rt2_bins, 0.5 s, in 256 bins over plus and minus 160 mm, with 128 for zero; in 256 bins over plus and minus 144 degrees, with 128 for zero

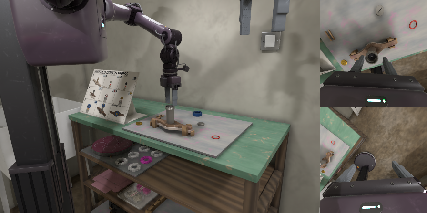R 474 -253 1277, 0 0 -100, 0 -100 0, 110. L 378 268 994, 0 0 -100, 31 -95 0, 55. Camera 211 -698 1253, 11 95 -27, 99 -13 -4

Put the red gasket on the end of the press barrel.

0 129 128 128 128 128 128 0 190 83 118 128 128 128 127
